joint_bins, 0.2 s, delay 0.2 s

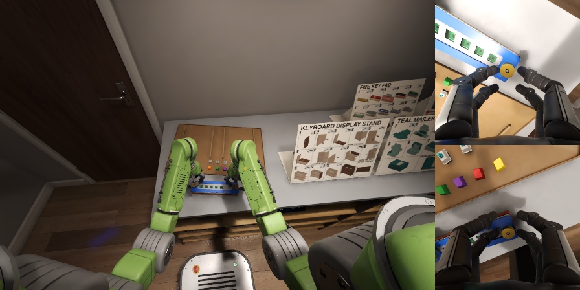R joints -11 -28 66 66 131 132 -99, 433 -130 53, 0 0 -100, -48 -88 0, 31, tips 18 -23 147, 18 23 147, -18 24 147, -18 -24 147. L joints -18 -3 32 83 121 146 69, 462 76 53, 0 0 -100, -35 94 0, 31, tips 19 24 147, 18 -23 147, -18 -23 146, -18 23 146. Torso joints 735. Base. Head -6 52. Camera 108 -7 775, 61 -6 -79, -10 -100 0

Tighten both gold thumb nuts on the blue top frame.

128 128 128 128 128 128 128 46 128 132 128 128 124 128 128 124 128 128 133 128 128 128 128 128 128 127 128 43 128 123 127 128 133 127 128 131 128 128 125 128 128 128 128 128 128 128
